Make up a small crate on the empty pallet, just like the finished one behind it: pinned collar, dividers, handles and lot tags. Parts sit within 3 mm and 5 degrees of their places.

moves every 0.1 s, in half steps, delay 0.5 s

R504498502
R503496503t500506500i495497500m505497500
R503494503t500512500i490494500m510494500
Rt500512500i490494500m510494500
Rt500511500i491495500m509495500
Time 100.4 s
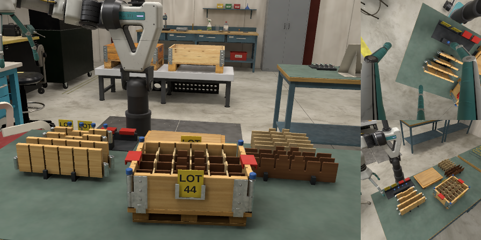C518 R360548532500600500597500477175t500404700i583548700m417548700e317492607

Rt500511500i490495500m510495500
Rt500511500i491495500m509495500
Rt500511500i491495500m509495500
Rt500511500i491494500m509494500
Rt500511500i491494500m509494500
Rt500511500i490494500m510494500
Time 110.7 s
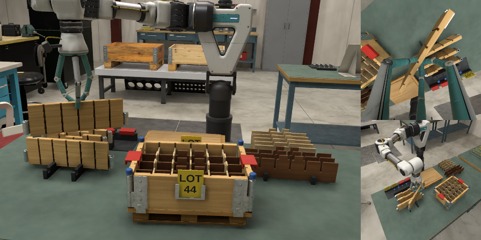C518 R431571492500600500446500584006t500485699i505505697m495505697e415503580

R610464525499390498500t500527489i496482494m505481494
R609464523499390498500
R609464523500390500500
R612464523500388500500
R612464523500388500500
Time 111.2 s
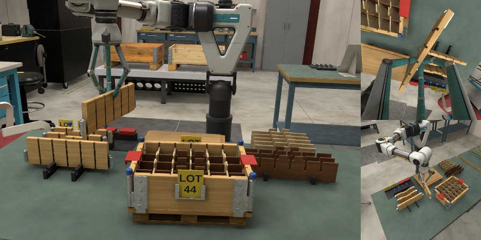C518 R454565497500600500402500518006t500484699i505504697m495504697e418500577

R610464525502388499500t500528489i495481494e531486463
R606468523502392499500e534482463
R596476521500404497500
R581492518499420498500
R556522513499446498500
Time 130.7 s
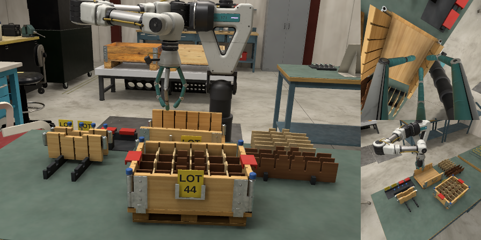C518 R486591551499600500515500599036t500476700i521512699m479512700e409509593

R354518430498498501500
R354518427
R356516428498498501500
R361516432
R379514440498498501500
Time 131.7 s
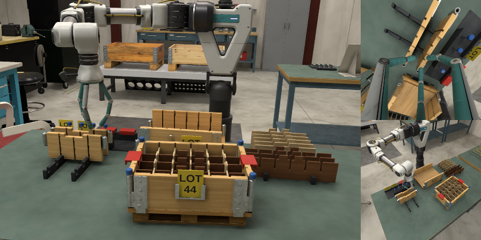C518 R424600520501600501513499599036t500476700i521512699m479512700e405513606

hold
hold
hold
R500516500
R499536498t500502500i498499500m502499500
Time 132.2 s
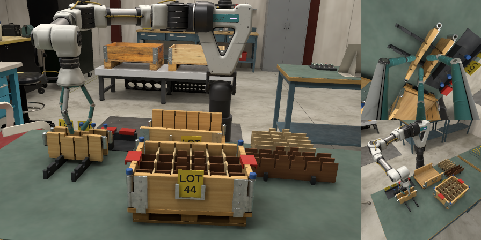C518 R416601516500600500512500599036t500476700i521512699m479512700e405513604

R500550500t500504499i496498499m505497499
R502550499t500511497i487492496m514492496e502506490
R503534500t500504500i498499501m503498500e502502493
Rt500502501i499500502m501499501e502500496
Rt500496501i505503502m500499502
R503498503
Rt500508498i490494497m509494497
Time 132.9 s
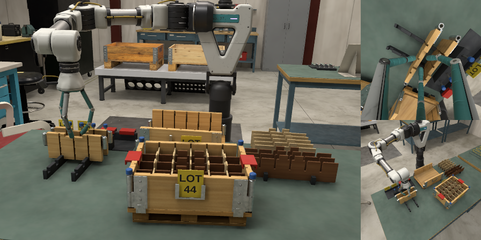C518 R415607516500600501512499599028t500479699i518511698m482510699e406515602

Rt500527491i468481486m528484486
Rt500540482i453472472m543475472
Rt500541479i462474474m538473472
Rt500535483i469476479m532475478
R504490502t500532485i468477479m531477479
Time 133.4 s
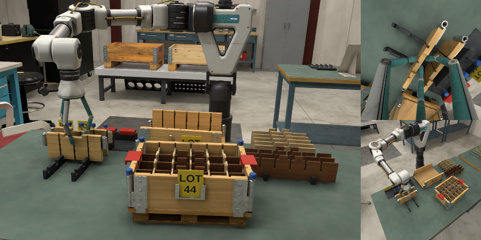C518 R415610516500600500512500599023t500480699i517510699m488507699e406514602

R504472502t500531486i469478480m530478480
R503446500t500530487i470478481m530478481
R503408503m529478481
R503376503i470479481
R503356503i471479482
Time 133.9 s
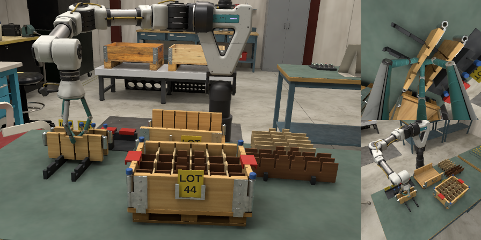C518 R415611516500600500512500599006t500487697i504506696m497507696e406515602

R504352502t500529488m528479482
R513372502500502500500
R527398504500508500500
R563430509500520500500
R601454514500534500500i472480483e504486489
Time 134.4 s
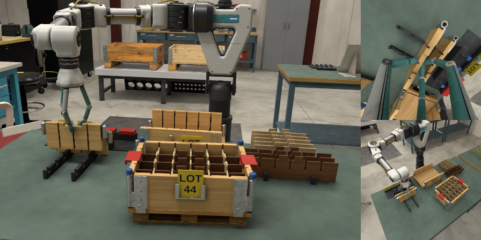C518 R415595516500600500512500599006t500487697i504507696m497507696e405511605

R636474518501546502500t500528488m527479483e506484482
R653486520500552500500
R661494521502556499500
R663498522502556499500
R663498522502556499500
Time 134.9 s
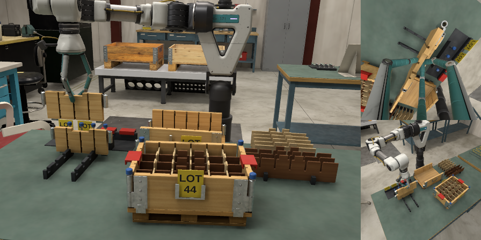C518 R421573516500600499519501598006t500487697i504507696m497507696e406506604

R661498521502556499500e525482437
R661496521500558497500
R660496522500558497500
R661498523502556499500
R661498523502556499500t500529488
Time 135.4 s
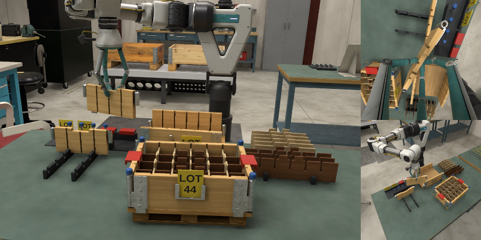C518 R453572520499600500554501584006t500487697i504507696m497507696e409504595

R663498522500556500500e568478403
R663498522499558498500e576478404
R661498523499556498500e587476405
R660498522500556497500t500528488e601478406
R660500522502556499500e605478411
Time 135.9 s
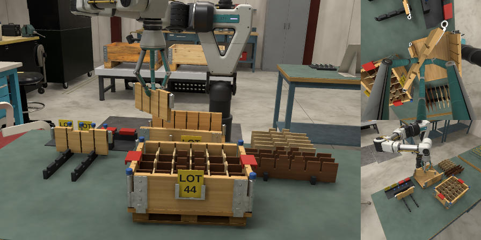C518 R486572524500600500583500555006t500487697i504507696m497507696e419499576

R654502521502554499500
R635512520502548499500
R608526516499538498500e589466456
R564550511499524498500e563458478
R531570505e542458491
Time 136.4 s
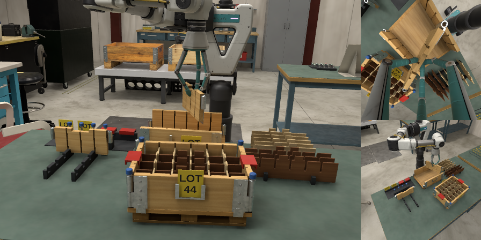C518 R520572528500600500598500517006t500487697i504507696m497507696e440493554

R508590504e532472494
R501598502e535480492
R498590501e538480492
R501574502e535484492
R501544502e522490495
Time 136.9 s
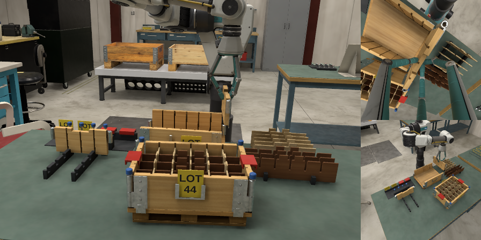C518 R544578531500600500599500489006t500487697i504507696m497507696e459486544

R501520502e509496498
hold
hold
hold
R501504504500502500500e504490502
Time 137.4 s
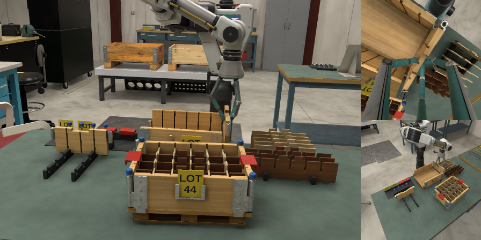C518 R544597531500600500599500488006t500487697i504507696m497507696e467482542

R498510504502504499500e511482504
R497512505e508484504
R495510504
R497508503
R498506501
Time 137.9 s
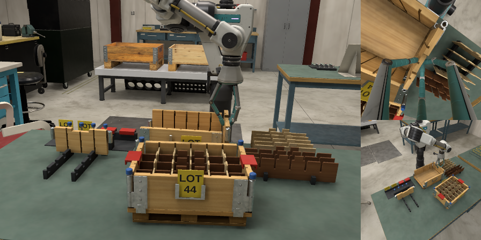C518 R544599531501600500599499488006t500487697i504507696m497507696e467482542

R501506502
R503506503e504500499
R503506503
hold
hold
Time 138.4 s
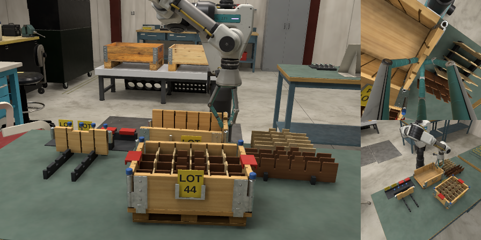C518 R543602532501600501599499486006t500487697i504507696m497507696e469480542

R501498502t500529488
hold
hold
R501494502
R498492501498502501500t500528488
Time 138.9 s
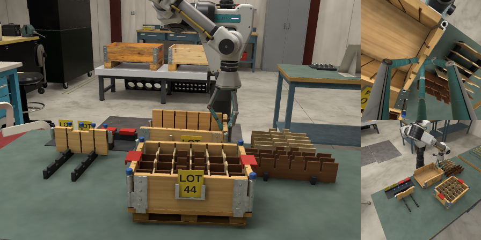C518 R543603532501600501599499486006t500487697i504507696m497507696e470480542

R500494503
R501500502
R503502503500500500500e500500500
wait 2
Rt500529488
Ri471479482m528479482
hold
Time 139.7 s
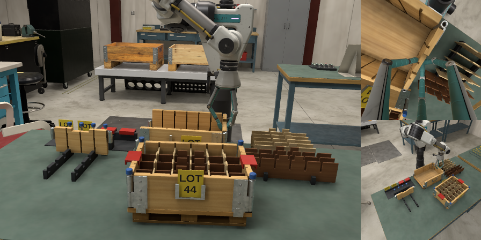C518 R542603532501600500599499485006t500487697i504507696m497507696e470479542

Rt500515495i485489493m515489493
Rt500500499i500500501m500500501
Rt500499500i501500500m499500500
Rt500499500i501500500m499500500
Rt500499500i501500499m499500499
Rt500498500i502501500m498501500
Rt500494501i509503501m490503501
Rt500493501i511503502m487503502
Rt500496501i509502502m490502502
Rt500500501i505501502
R503486500m498500501
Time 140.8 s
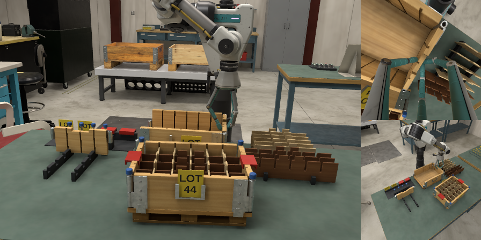C518 R542603532501600501599499485013t500483698i507509696m494509697e470479542

R503462500
R500442503
R494430502500498500500
R469438503500488500500t500498500i502500500m498501500
R433454502500474500500
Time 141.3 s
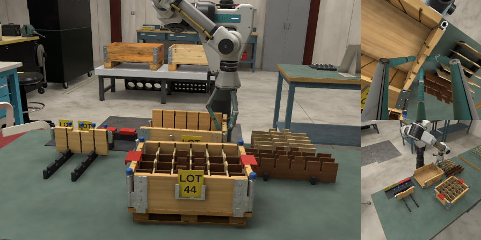C518 R542603532501600501599499485031t500478699i519512699m482512699e470479542

R393478501500460500500t500498500
R364496500500450500500
R348506500500444500500e353552580
R344510501500442503500e346580591
R342514503500442503500e354586603
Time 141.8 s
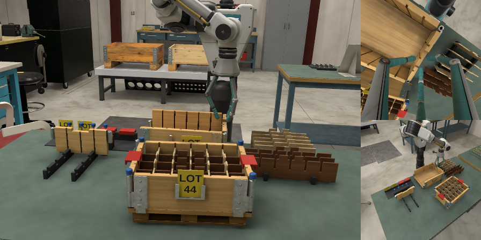C518 R538591531501600500600499492034t500476699i521512700m480512699e462473548

R343514500500442503500e372582611
R343514500500440503500e388574618
R343514500498440504500e403562624
R343514500497440503500e420552625
R344514501498440501500e432560623
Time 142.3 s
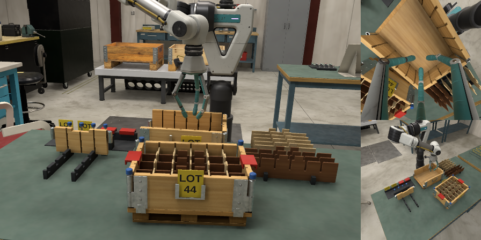C518 R506592531502600501595498530035t500476700i521512700m479512699e431484565

R344512501500440503500
R341512501500440503500
R341512498500442503500
R343512500500442503500
R345512500500442503500
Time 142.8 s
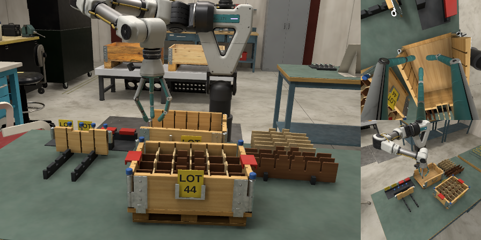C518 R472595530501600500574499568035t500476700i521512700m479512699e411498591

R349512502498442501500
R368510502498450501500
R396508501497460503500
R433504502498474504500
R467500502
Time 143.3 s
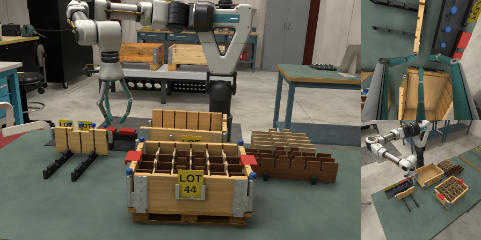C518 R438598530501600501539499592035t500476700i521512700m479512699e404507610

R490498501500494503500
hold
hold
hold
R504516502e502498496
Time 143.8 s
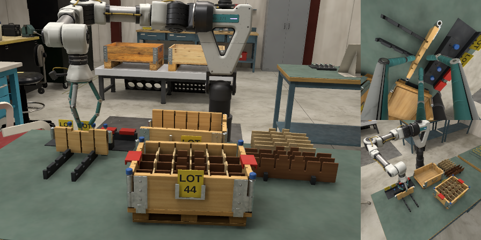C518 R417600530500600500513500599035t500476700i521512700m479512699e403509616

R503536500t500502500i498499500m502499500e501502489
R501550502t500505498i493497498m506496498e502504487
R501550502t500502500i498499500m501499500e499510490
R501534502t500506500i496498500m504497500
Rt500508501m502499501
R504504502t500504500i496498500m503498500
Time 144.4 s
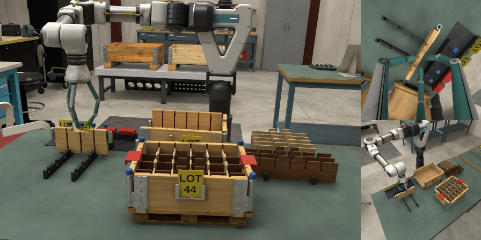C518 R417602530500600500512500599035t500476700i521512700m479512699e403509615

Rt500499500i496498500m504498500
Ri496497500
Rm503498500
Rt500516494i482489492m517490492
Rt500529489i469481483m531482484
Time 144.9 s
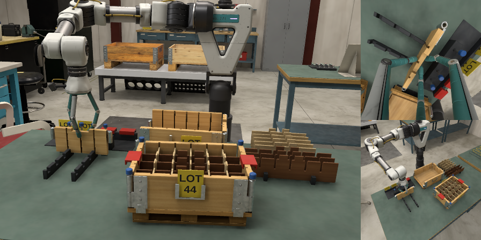C518 R417610529500600500512500599021t500484699i515509699m484509699e404510614

Rt500528489i473482485m526483486
Ri480483489m519483490
Rt500523491i482483490m516483491
R503492503t500522492i484483491m515484492
R501472502t500521492i486484491m513484492
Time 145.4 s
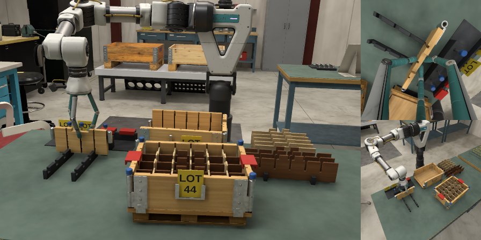C518 R417610530500600500512500599008t500484698i505506697m495506696e404510614

R504450502t500521493i487484492m512485493
R508424504500496500500t500520493i484487491m516488492
R521408506500486500500m515488492
R549400511500458500500t500522492i481486490m518487491
R584402518500428500500t500524491i479484488m520485489
R610410525500406500500t500525490i477483487m522484488
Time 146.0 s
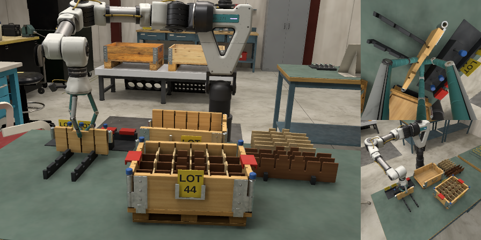C518 R417609529500600500512500599006t500485698i504506697m495506696e403510615

R621418529503394500500i478483487m521484488
R625424530503390500500t500524491i479484488m520484489e503478485
R627428529502390499500e506472474
R627428529500390500500e507470471
R624432529500392500500e510468463
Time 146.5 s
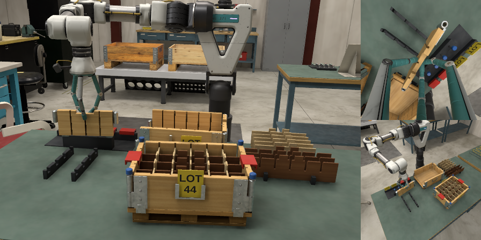C518 R426591531500600499485501599006t500485698i504506697m496506696e403508617

R611444526502402499500e510470463
R595462522502416499500
R565496515502442499500
R539532512502466499500
R516568507
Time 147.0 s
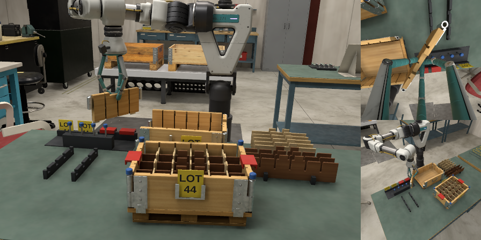C518 R452575537500600499419500558006t500486698i504506697m496506696e405502611

R507590505
R504602502t500523491m519485489
R504604502e496528498
R503592503e499522496
R501574502m520485489e497516500
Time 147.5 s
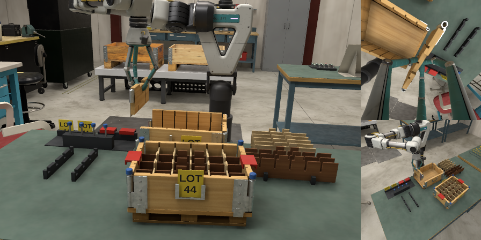C518 R467573541500600500401500513006t500486698i504506697m496506696e406500604

R503546503
hold
hold
hold
hold
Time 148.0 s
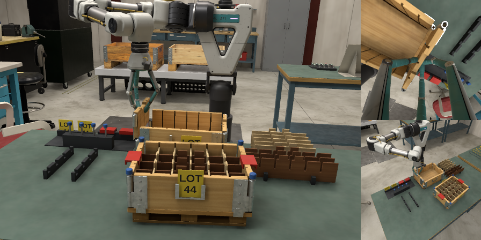C518 R468595541500600501401500512006t500486698i504506697m496506696e407504601

R503504503499500498500
R505510503497500497500
R508512504
R510510502
R508506501
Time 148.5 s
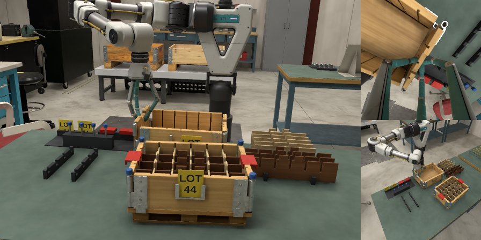C518 R468599541500600500401500512006t500486698i504506697m496506696e407505601

R507504502
R504506502
R504506502
R504504502
hold
